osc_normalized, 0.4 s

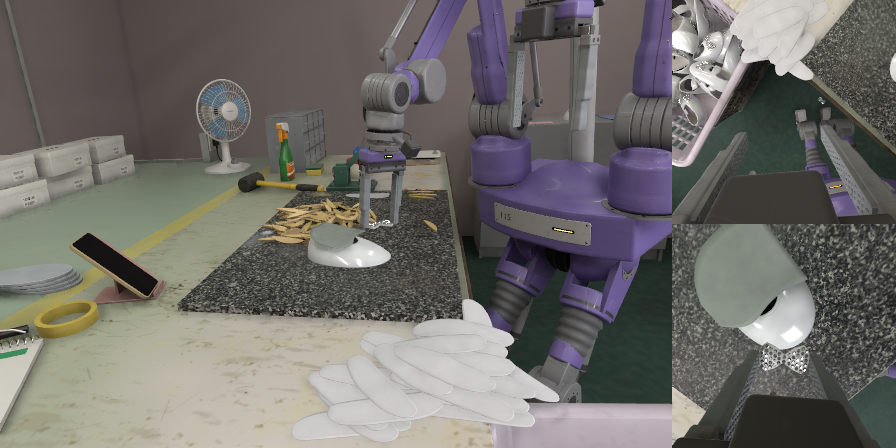R 396 -100 89, 6 -6 -100, -99 15 -6, 54. L 360 210 289, 0 0 -100, 0 -100 0, 80. Camera 922 566 357, -51 -80 -31, -83 55 -6

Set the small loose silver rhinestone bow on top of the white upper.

[0.243, -0.441, -0.036, -0.061, -0.057, 0.001, -0.15, 0.000, 0.000, 0.000, 0.000, 0.000, 0.000, -1.00]
